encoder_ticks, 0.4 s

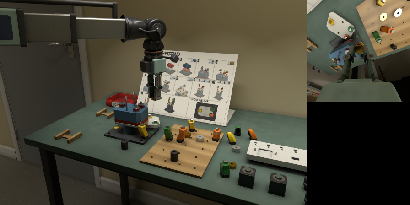R joints 38 86 109 130 0 -86 -14, 603 -426 159, 0 0 -100, -41 -91 0, 22. Torso joints 706. Base. Camera -176 -850 456, 82 45 -35, 47 -88 -2
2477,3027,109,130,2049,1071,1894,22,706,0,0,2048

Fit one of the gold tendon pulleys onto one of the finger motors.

2471,3027,78,99,2049,1064,1945,1,706,0,0,2048
